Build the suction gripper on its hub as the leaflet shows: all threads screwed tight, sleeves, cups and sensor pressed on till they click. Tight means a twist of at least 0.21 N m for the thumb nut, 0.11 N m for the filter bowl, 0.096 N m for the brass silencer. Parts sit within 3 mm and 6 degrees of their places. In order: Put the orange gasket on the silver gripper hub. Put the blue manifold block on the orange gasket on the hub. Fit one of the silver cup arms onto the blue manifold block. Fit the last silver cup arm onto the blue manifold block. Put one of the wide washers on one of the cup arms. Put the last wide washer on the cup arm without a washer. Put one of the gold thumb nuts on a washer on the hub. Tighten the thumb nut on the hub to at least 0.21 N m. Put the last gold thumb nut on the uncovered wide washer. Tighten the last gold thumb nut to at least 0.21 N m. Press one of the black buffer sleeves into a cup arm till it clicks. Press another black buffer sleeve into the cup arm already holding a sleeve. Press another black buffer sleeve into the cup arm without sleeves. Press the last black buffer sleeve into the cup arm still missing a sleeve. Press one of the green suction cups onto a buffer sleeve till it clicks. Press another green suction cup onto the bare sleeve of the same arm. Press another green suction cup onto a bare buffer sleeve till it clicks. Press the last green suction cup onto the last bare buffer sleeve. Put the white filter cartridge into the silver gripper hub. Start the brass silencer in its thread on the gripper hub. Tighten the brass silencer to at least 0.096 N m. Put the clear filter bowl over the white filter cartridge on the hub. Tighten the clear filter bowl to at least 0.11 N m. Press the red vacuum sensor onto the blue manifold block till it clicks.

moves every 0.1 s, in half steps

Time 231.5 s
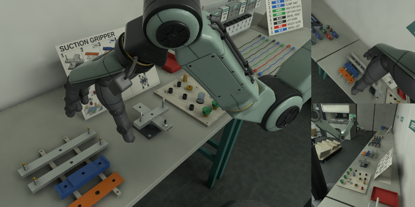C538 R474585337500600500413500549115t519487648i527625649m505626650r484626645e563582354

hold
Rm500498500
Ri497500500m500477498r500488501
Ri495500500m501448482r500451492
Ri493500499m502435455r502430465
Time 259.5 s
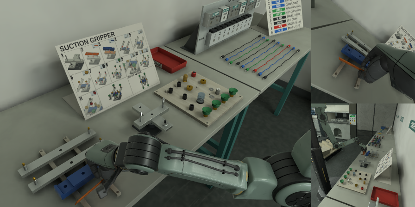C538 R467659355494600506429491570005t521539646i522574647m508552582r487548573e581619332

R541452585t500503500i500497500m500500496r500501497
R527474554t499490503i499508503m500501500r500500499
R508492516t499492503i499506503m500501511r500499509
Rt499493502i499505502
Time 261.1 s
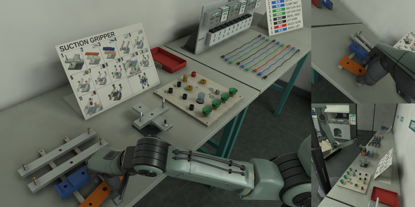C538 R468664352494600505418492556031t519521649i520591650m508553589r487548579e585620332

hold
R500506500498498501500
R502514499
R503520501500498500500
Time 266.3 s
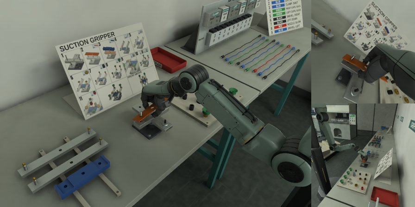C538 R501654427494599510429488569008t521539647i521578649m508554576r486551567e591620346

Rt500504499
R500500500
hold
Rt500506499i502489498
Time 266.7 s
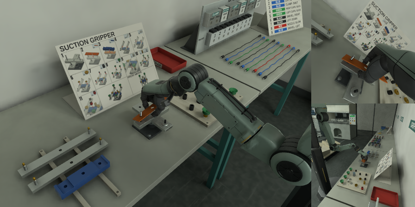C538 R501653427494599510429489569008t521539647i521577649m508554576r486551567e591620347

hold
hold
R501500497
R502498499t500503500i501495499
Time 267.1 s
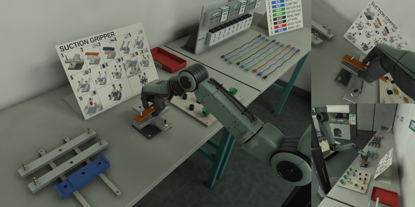C538 R501653427494599510429489569007t521539647i521577650m508554576r486551567e591620347

Rt500500499i500499500
R501498497t500499500i499500500
R501498497t500498500i500501500
Rt500498500
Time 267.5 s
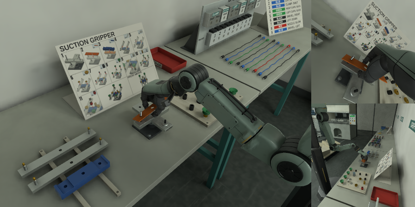C538 R501653427494599510429488569009t521538647i521579650m508554576r486551567e591620346

Rt500497500i500501499
Rt500494500i500504499m500500501r500499501
Rt500489501i499510499m500499506r500498506
Rt499486501i499513500m500499507r501497508
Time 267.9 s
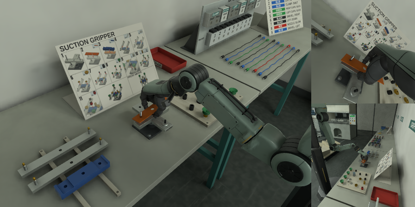C538 R501653427494599510429488569020t521530647i520586649m508553579r486550571e591620346

Rt499488501i499509500m500500507r501498508
Rt499493501i499504501m500500507r500499506
Rt500497501m500500506r500500504
Rm500499505
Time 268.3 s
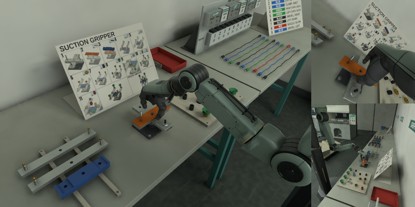C538 R501653427494599510429488569033t520520649i519593650m508553588r486548578e591620346

Rr500500502
hold
hold
R500486500
R500472500
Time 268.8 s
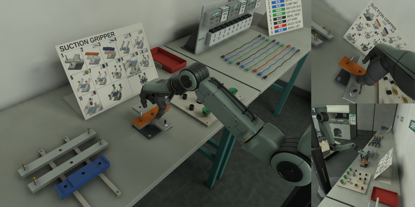C538 R501652427494599510429488569033t520520649i519593650m508552589r486548580e591620347

R500462500
R500458500
R500472500
hold
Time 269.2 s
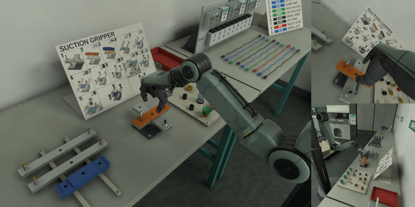C538 R501644427494599510429488569033t520520649i519593650m508552589r486548580e589619348

R500500500
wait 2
Rt500496501i501504501m499500505
Rt500486502i504515502m498503525
Rt500475500i504523500m498528549
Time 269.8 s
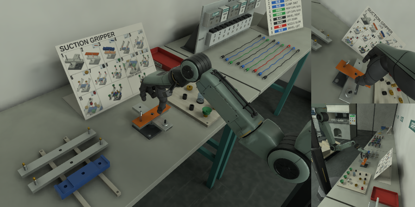C538 R501644427494599510429488569040t520515650i520599652m507551597r486548580e589619348

Rt500473498i507523499m499565553
Rt500480497i506516498m502562534
Ri507510498m502546510
Rm502520500
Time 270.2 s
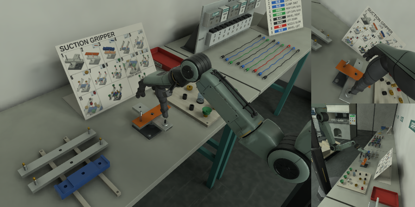C538 R501644427494599510429488569113t520488648i528623650m508617651r486548580e589619348

hold
R499498498t500501501i501498501m500497500
R497488495t500505501i500494501m500491500
R491478487t500508501i500491501m500489500
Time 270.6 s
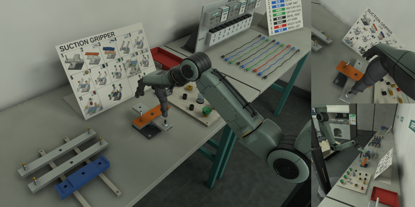C538 R501642426493599510429488569110t520491648i531620650m508618650r486548580e589619348

R474478469t500510501i500490500m500489500
R459486449497500499500t500510500i500490500m500489500
R450494436496500497500t500510500i500490500m500489500
R445498432496500497500t500510500i500490500m500489500
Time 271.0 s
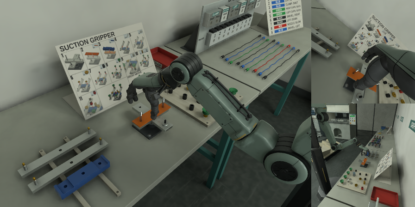C538 R492640414495599509429490570084t520503649i531607650m508605650r486548580e586619347

R444500430496500497500t500511500i500490500m500489500
R445504432t500511500i500490500m500489500
R447508431497500499500t500510500i500490500m500495500
R447508431495500498500t500510500i500496500m500495500
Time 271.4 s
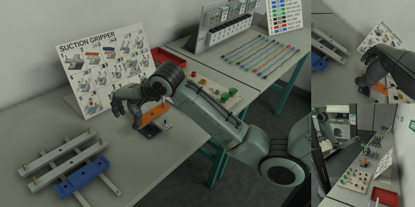C538 R480641399496600507429493570059t520516649i531595650m508594650r486548580e580618344

R445510432t500503500i500496500
R445512432496498497500t500502500i500496500
R445514432496498497500i500498500
R445516432496500500500t500505499i500497499m500497499r500501498
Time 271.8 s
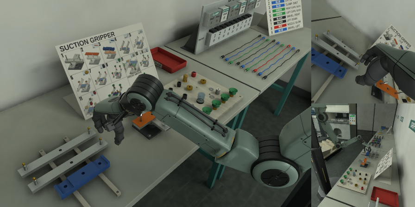C538 R468644384498600504429496570053t520519649i531591650m508591650r486548580e573616342

R447522431496500500500t500502500i500499500m500499500r500501500
R448524433496500497500
R449528434m500501500r500500501
R452532440497498499500
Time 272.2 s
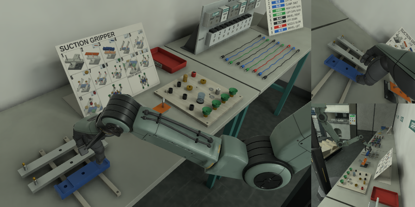C538 R456650369500600502429499570050t520521649i531591650m508590650r486549580e565613338

R462536450
R474536464498500501500
R486530482
R494522494498500501500
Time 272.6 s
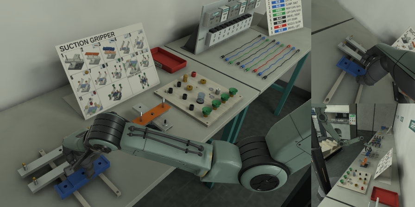C538 R451657362500600501429499570050t520521649i531590650m508590650r486549580e561611336

R499510498
hold
hold
R502512499
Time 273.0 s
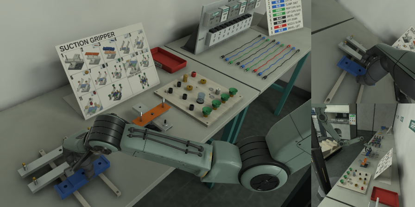C538 R451658362500600500429500570050t520521649i531590650m508590650r486549580e561611336

R502524499498498501500
R500528500
R501524502t500502500i500497500m500499501
R501514502t500506500i500493500m500495501
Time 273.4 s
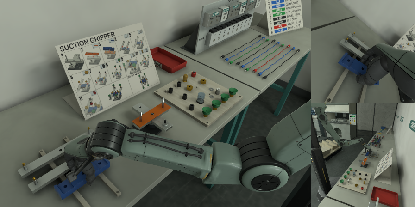C538 R451664362500600499428500569049t520522649i531589650m508590650r486549580e562611336

R500506500t500509500i500490500m500492500
Rt500511500i500493500m500489500
Rt500504500i500498500m500494500
Rt500504499i500495499m500498499
Rt501513497i499491498m500495497r500500497
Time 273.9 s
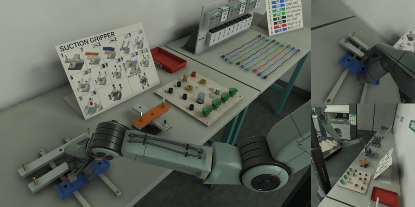C538 R451664362499600500428500569037t520527649i531583651m508583651r486549580e562611336

R502498499t502521494i499487496m499491495
R503480501t502524493i498486496m499489496r500500496
R506458508t502524493i498486496m499488496r500500497
R519438526m500489497r500500497
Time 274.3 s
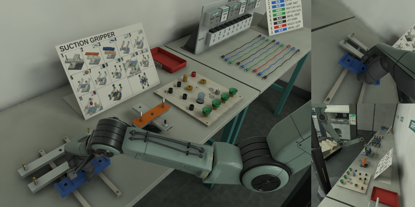C538 R452660363499600500428500569034t519528648i531582650m508582649r486549576e562612336

R536428546r500500497
R547430563t502524494r500501497
R557442572
R560452579r500501497
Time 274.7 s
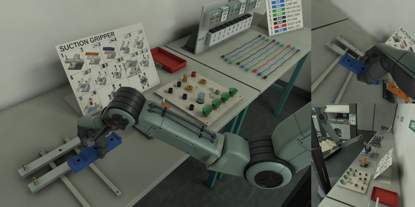C538 R461646375499600500428500569034t519528649i531582650m508582650r486550572e567614340

R562460582
R565466583r500501497
R565470583
R565474583
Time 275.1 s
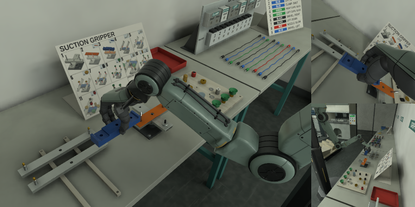C538 R475639393499600499428500569034t519528649i531582650m508582650r486551569e574616345

R565478583t503524494r500501498
R566482585
R568486584
R565492579
